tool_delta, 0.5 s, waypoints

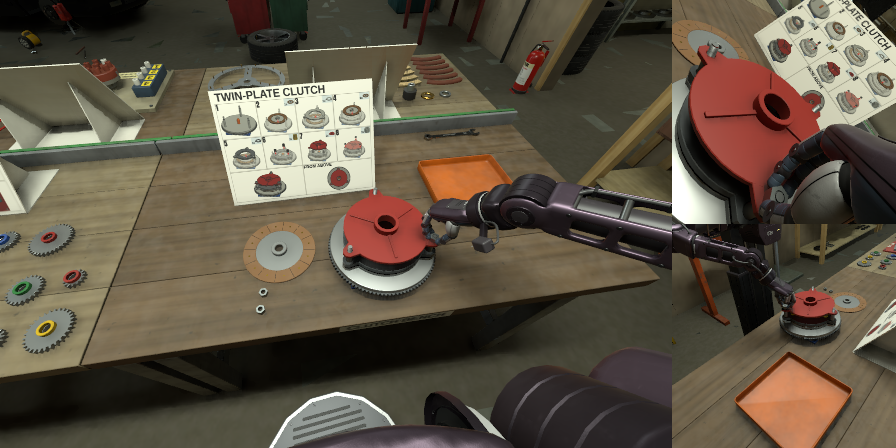R 208 469 333, 0 100 -1, -66 1 75, 10, tips 16 28 104, 20 49 104, 5 51 104, -8 36 47, -18 35 43. Base. Head -13 52. Camera 1445, 0 79 62, 100 0 0

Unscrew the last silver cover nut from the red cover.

R498500500499500407490t495509497i498495498m500495498r500500500l501499501 B500500500
